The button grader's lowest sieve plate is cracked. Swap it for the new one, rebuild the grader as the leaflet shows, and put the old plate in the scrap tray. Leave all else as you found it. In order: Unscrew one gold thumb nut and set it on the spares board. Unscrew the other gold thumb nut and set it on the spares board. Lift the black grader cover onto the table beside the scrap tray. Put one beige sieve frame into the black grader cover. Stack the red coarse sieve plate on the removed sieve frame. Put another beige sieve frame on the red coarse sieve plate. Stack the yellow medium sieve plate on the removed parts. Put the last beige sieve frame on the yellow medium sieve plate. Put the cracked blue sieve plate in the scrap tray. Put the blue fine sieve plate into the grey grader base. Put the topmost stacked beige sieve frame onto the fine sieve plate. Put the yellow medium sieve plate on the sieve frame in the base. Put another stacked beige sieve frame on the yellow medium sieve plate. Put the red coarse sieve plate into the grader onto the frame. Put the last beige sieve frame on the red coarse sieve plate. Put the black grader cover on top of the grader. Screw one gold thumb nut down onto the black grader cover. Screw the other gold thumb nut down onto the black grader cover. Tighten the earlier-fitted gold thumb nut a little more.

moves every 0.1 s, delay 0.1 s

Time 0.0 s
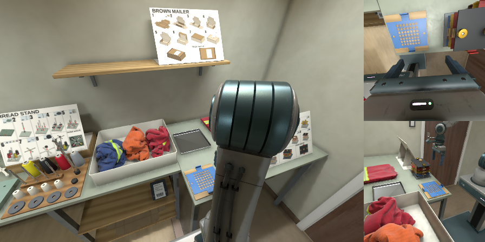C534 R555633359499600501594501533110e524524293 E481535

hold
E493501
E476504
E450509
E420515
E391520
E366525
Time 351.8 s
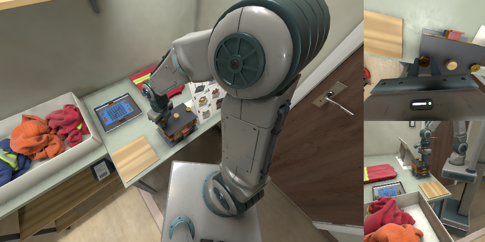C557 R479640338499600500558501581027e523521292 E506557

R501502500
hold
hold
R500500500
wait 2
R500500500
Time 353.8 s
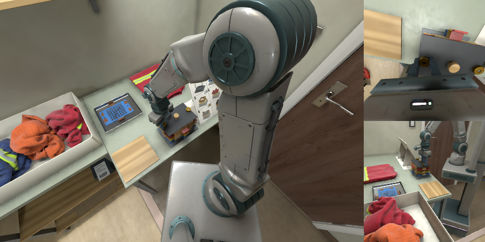C557 R479643338499600500558501581027e522522294 E506557

hold
R500501500500508500500
R500502500500518500500
R500502500500534500500
R500502501500547500500
R500502501500554500500
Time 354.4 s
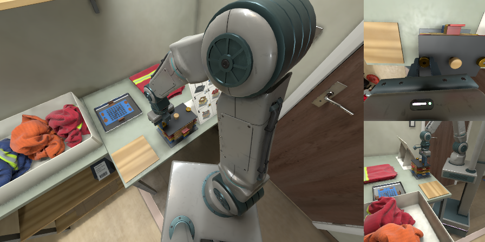C557 R479643338499600500577501564027e521522293 E506557

R501502501500556500500
R501502501500556500500e491500494
R501502502500556500500
R502502502500556500500
R502502501500556500500
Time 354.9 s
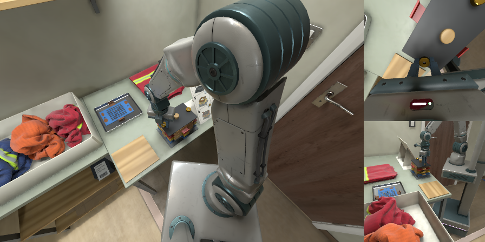C557 R479643337499600501596501473027e518522291 E506557

R502502501500556499500
R502502501500556499500
R502502501500556499500
R502502501500556500500
R502502500500556500500
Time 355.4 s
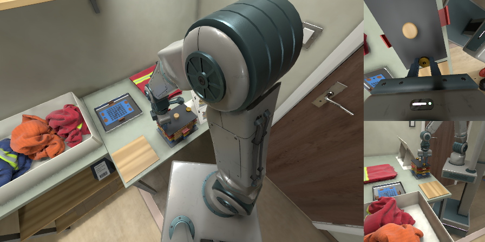C557 R478643337501600501531501405027e515522288 E506557

R502502500500557499500
R502502500500556499500
R502502499500554500500
R501502499500542500500
R501502499499528500500e491502494
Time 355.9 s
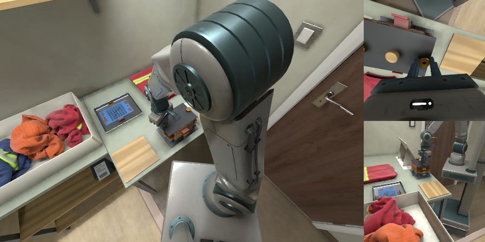C557 R477643338501600500438501421027e512522285 E506557

R501502499499515500500
hold
hold
hold
R501502498500500499515
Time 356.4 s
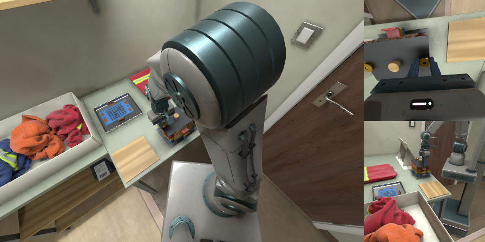C557 R477643338501600500420500440027e509523283 E506557

R501502498500500499510
hold
hold
R500500501499496500500
R500499501499488500500
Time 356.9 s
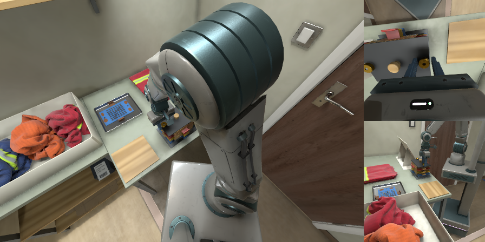C557 R477644337502600500420501440037e509523283 E506557

R500499501500474500500
R500499500500458501500
R501500500500447501500
R501500500500443500500
R500500499500443500500
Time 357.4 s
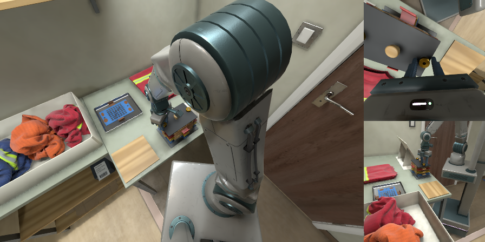C557 R478643337501600500464500407037e512522285 E506557

R499499499500443500500
R500500500500443500500
R501500501500443500500
R501500501500443500500
R500500500500443500500
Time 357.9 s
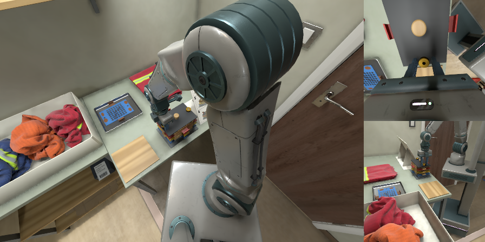C557 R479643337501600501569500427037e515522288 E506557

R500500500500443500500
R500500500500443500500
R500500500500443500500
R500500500500443500500
R500500500499443500500
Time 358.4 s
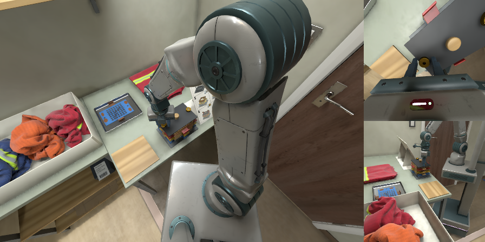C557 R479643337499600501598501521037e519522291 E506557

R500500500499443500500
R500501500500443500500
R500501500500442500500
R500500500500443500500
R500500500500443500500
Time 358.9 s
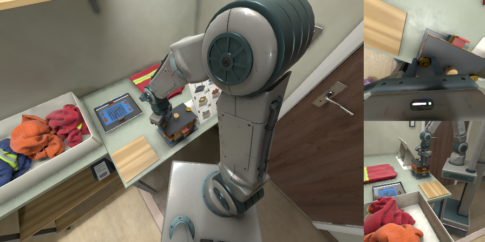C557 R479644338499600499532501595037e522522294 E506557

R500499499500443500500
R501500500500443500500e504500503
R501500501500443500500
R500500500500443500500
R500499500500443501500
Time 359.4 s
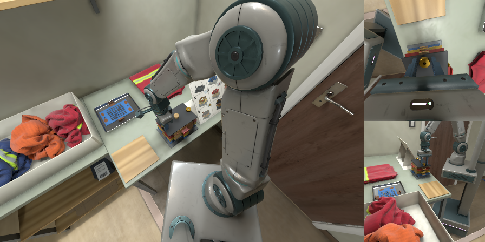C557 R478644339500600499436501577037e525522297 E506557

R500500500500443501500
R500500500500443500500
R500500500500443500500
R500500500500442500500
R501500499500442500500
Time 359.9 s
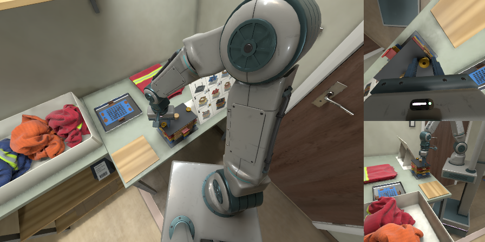C557 R478643338501600499401501486037e529523301 E506557

R500500499500455500500
R500500500500477500500
hold
hold
hold
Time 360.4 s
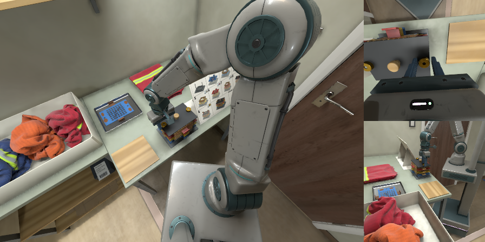C557 R477644338502600499421501438037e532524304 E506557

R500500500500501500464
hold
hold
hold
R500500500500504501500
R500500499500512501500
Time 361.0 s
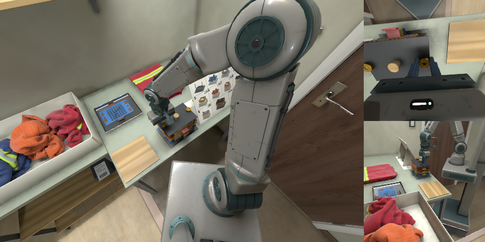C557 R477644338502600499421501439027e532524304 E506557

R500500499500525500500
R500500499500541500500
R500500500500551500500
R500500500500554500500
R500500500500554500500
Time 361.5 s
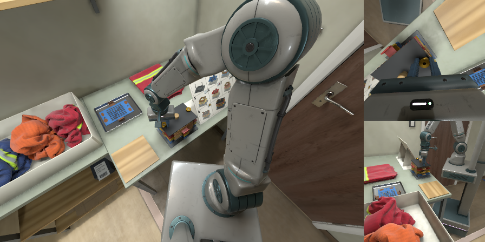C557 R478644338501600499400501498027e529523301 E506557

R499500500500554500500
R499500500500555500500
R499500500500555500500
R499500500500554500500
R499500500500554500500
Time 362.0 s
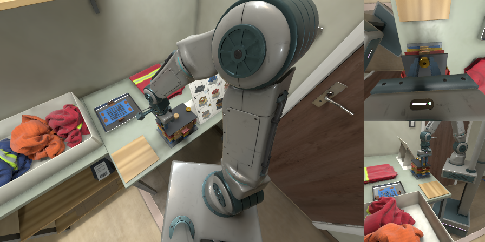C557 R478644339500600499442501582027e525522298 E506557

R499500500500554500500
R500500500500555500500
R500500500500555500500
R500500500500554500500
R500500500500547500500
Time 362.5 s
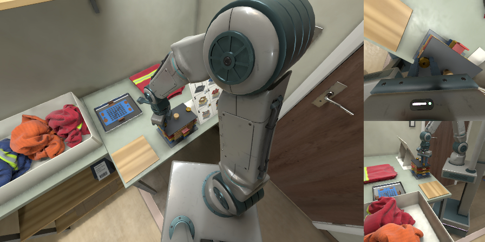C557 R479644338499600500535501594027e522522295 E506557

R500500500500534500500
R500500500500532500500
R500500500500541500500
R500500500500550500500e492500493
R499500500500554500500
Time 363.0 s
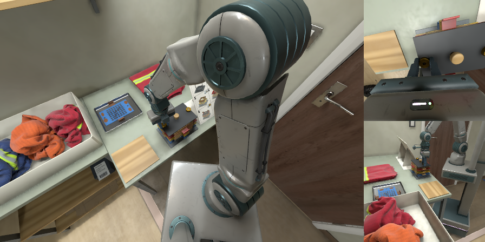C557 R479644338499600501589501546027e520522293 E506557

R499499499500555500500
R499499499500554500500
R499499499500554500500
R499500499500554500500
R499500500500554500500
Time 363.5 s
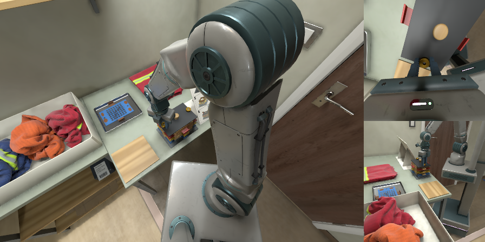C557 R479644337500600501588500452027e516522290 E506557

R499500500500555500500
R499500500500555500500
R499500500500554500500
R499500500500554500500
R499500500500554500500
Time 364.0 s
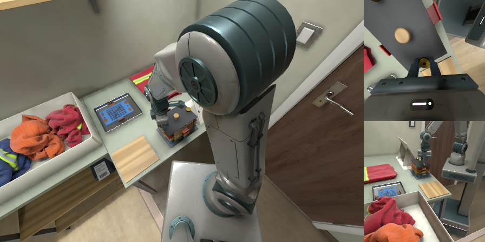C557 R478644337501600501510500400027e513522287 E506557

R499500499500555500500
R499500499500555500500
R499500499500547500500
R500499499500534500500e491501493
R500499500500520500500
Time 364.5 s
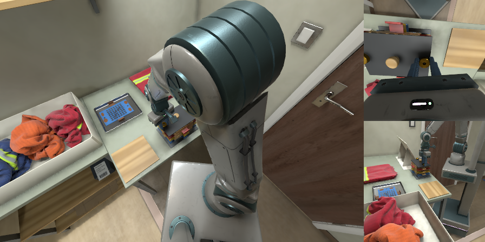C557 R477644338501600499428501431027e510523284 E506557

hold
R500499500500502500500
hold
hold
R500499500500500500515
R500499500500500500510
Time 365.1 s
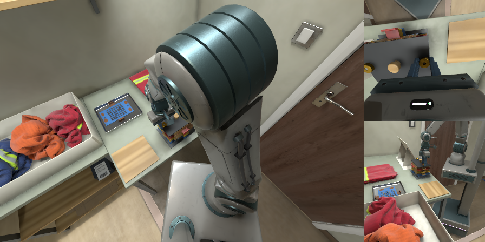C557 R478644338501600499420501440027e508523283 E506557

hold
hold
R501501500500495500500
R501501500500488500500
R500500500500474500500
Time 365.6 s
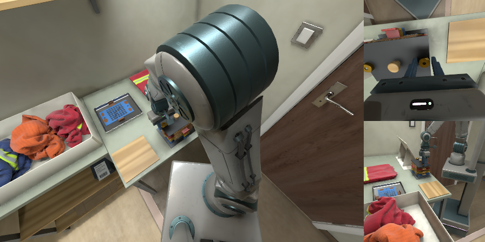C557 R478644338501600499421501438037e508523283 E506557

R500499500500458500500
R499499500500447500500
R500500500500443500500
R500500500500443500500
R500500500500443500500
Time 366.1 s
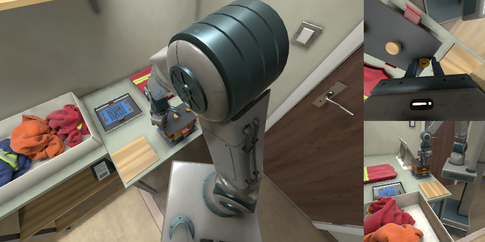C557 R478644337501600501484501401037e511522286 E506557

R500500500500443500500
R500500500500443500500
R500500500499443500500
R500500500499443500500
R500500500500443500500
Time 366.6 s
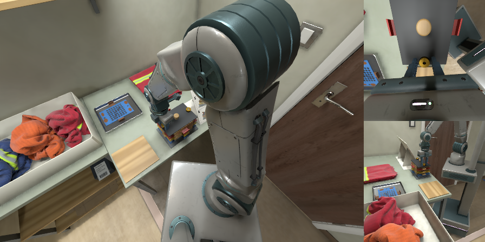C557 R478644337500600501576501435037e515522289 E506557

R500500500500443501500
R500500500500443500500
R500500501500443500500
R500500500500443500500e503501503
R501500500500443500500
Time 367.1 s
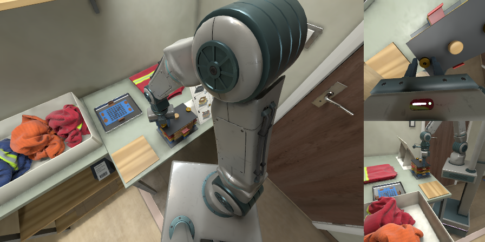C557 R479644338499600501595501531037e519522292 E506557

R500500500500442500500
R500500500500442500500
R500500500500443500500
R501500499500443500500
R501500499500443500500
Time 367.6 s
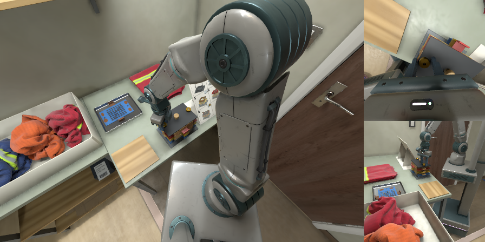C557 R479644338499600500523501597037e521522294 E506557

R500500500500443500500
R500500500500443500500
R500500500500443500500
R501500500500443500500
R501500500500443500500
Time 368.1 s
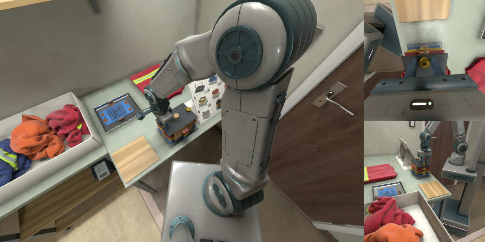C557 R478644339500600498429501570037e525522297 E506557

R500500500500443500500
R500500500500443501500
R500499500500443501500e507501506
R501500500500443500500
R500500500500455500500
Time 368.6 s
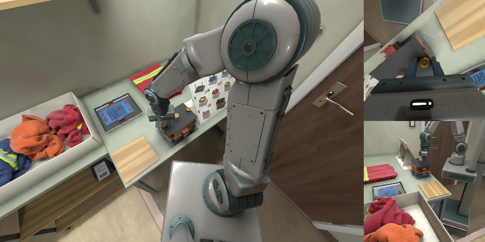C557 R477644338501600499403500475037e529523301 E506557

R500500501500477500500
hold
hold
hold
R500500500500500500464
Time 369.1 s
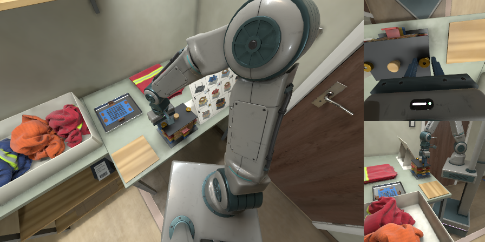C557 R477644338501600499421501439037e531524303 E506557

hold
hold
hold
R500500500500504500500
R501500500500512500500
R501500500500526500500
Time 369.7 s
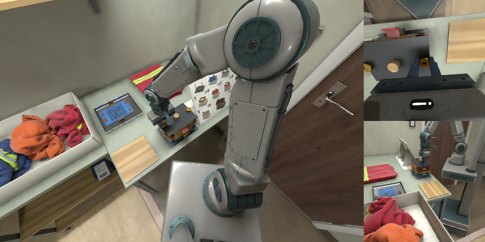C557 R477644338501600499420501440026e531524303 E506557

R501500499500541500500
R501500499500551500500
R501500499500554500500
R500501499500555500500
R500500499500555500500
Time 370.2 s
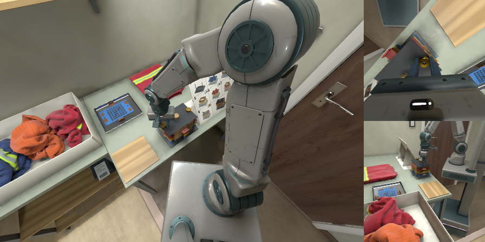C557 R478644338500600499400500507026e528523300 E506557

R500500499500554500500
R499500499500554500500
R499499499500554500500
R500499499500555500500
R500499499500555500500
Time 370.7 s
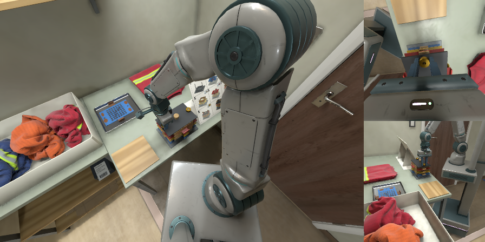C557 R478644339499600499450501587026e524522296 E506557

R499500499500554500500
R499500499500554500500
R499499499500554500500
R499500500500547500500
R500500500500534500500
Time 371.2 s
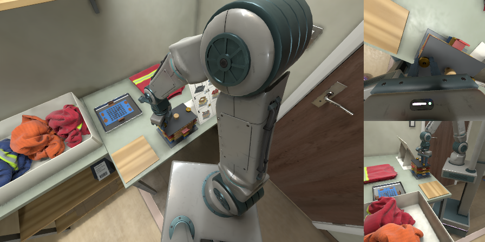C557 R479644338499600500544501590026e521522294 E506557

R500500500500532500500
R500500500500541500500
R500500500500551500500
R500500500500554500500
R500500500500554500500
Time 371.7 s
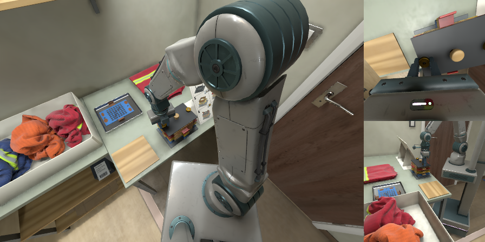C557 R479644338499600501593501537026e519522292 E506557

R501500500500555500500
R501500500500555500500e492501492
R501500500500554500500
R501500499500554500500
R501500499500555500500
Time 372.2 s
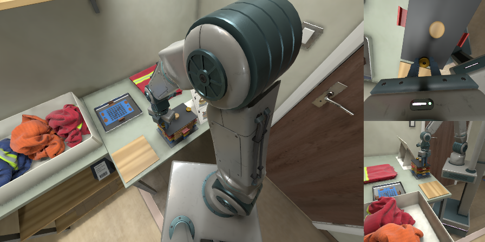C557 R479644337500600501583501444026e515522289 E506557

R501500499500555500500
R501500500500554500500
R501500500500554500500
R501500500500555500500
R501500500500555500500
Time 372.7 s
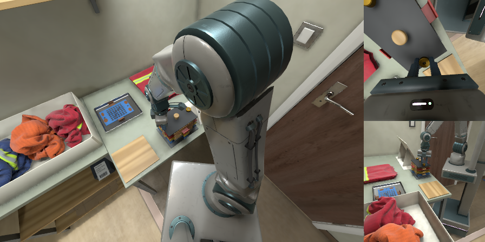C557 R478644337501600501500501400026e512522286 E506557

R501500499500554500500
R500500499500547500500
R500500499499534500500e490502494
R500500499499520500500
hold
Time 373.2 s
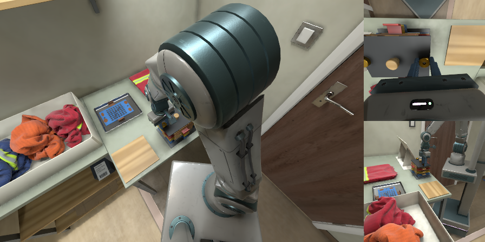C557 R477644338501600500425500434026e508523283 E506557

R500500499500502500500
hold
hold
R500500499500500500514
R500500499500500500510
hold
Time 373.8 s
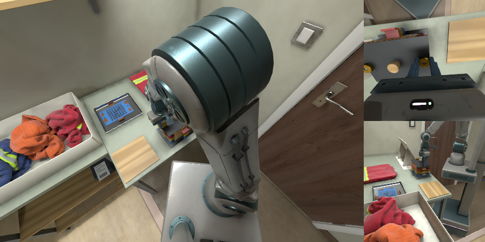C557 R477644338501600499420500441032e507523282 E506557

hold
R500500500500495500500
R501500500500487500500
R501500500500474500500
R501500500500458500500
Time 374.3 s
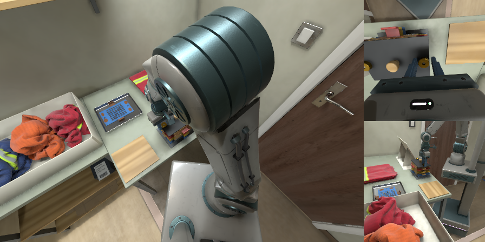C557 R477644337501600499425501434036e507523283 E506557

R500499500500447500500
R500499501500443500500
R500500501500443500500
R500501500500443500500
R500500500500443500500
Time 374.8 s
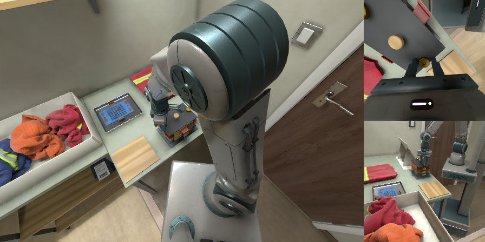C557 R478644337501600501504501400036e512523286 E506557

R500500500500443500500
R501500500500443500500
R501500499499443500500
R501500499499443500500
R500500500500443500500
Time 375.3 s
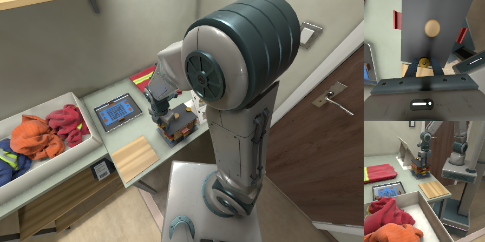C557 R479644337500600501587500451036e516522289 E506557

R500500500500443500500
R500500500500443500500
R500500500500443500500e504500504
R500500500500443500500
R500500500500442500500
